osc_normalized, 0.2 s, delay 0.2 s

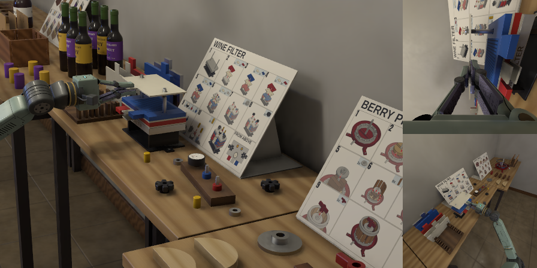R 717 -155 160, 89 45 0, 0 0 -100, 3. Base. Camera 876 -1866 655, 3 94 -34, 100 -2 3

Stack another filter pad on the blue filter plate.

[-0.004, -0.004, -0.027, 0.000, 0.000, 0.000, 1.00, 0.000, 0.000, 0.000]
